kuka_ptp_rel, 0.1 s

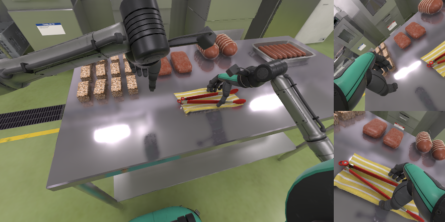R joints 8 46 10 115 52 -75 20, 492 -337 26, 1 24 -97, 100 -6 0, 73, tips 15 2 124, 21 90 125, 3 90 124, -13 88 122, -28 88 109. L joints 91 15 -75 111 42 -102 81, 469 -74 172, 14 -1 -99, -99 5 -14, 42, tips 15 -18 124, 21 -75 126, 4 -75 126, -13 -75 121, -27 -78 110. Torso joints 230. Camera 140 -22 426, 61 -20 -77, -27 -96 4

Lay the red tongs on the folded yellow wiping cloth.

R: GRIP(78.6)
R: SET_thumb({thumb_x -0.2, thumb_y 2.7, thumb_z 0.7})
R: SET_index({index_x -0.3, index_y -1.3, index_z 0.3})
R: SET_middle({middle_x 0.2, middle_y -1.4, middle_z 1.1})
R: SET_ring({ring_x 0.0, ring_y -1.1, ring_z 0.5})
L: GRIP(41.7)
